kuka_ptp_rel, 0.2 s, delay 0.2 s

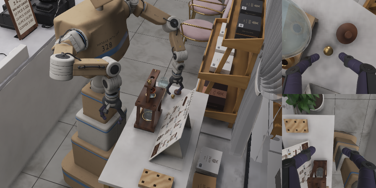R joints 123 54 -124 123 -74 12 -35, 322 -351 382, 0 0 -100, -98 -18 0, 59, tips 0 -39 146, 0 37 147. L joints 64 33 -123 64 -39 -2 -11, 359 356 53, 0 0 -100, 75 66 0, 42, tips 0 30 146, 0 -29 147. Torso joints 649. Base. Camera 915 -1233 1483, -34 67 -66, 87 49 5

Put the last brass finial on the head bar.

R: GRIP(59.6)
L: PTP_REL {A1 -2.89, A2 -2.53, A3 0.01, A4 -5.70, A5 1.58, A6 1.87, A7 -0.75}
L: GRIP(33.1)
L: SET_thumb({thumb_x 0.0, thumb_y -6.1, thumb_z -1.0})
L: SET_index({index_x 0.0, index_y 8.1, index_z -1.4})
